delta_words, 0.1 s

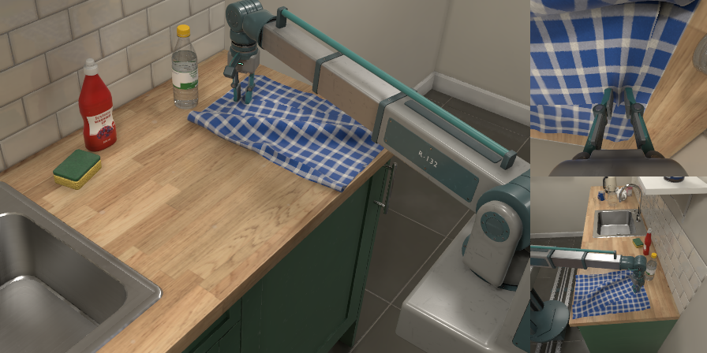R -21 935 1491, 0 100 0, -95 0 31, 18. Base. Camera 1124, 2 63 78, 100 -4 0

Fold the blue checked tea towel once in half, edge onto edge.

R right 5 down 1 near 2 close 8 B500500500
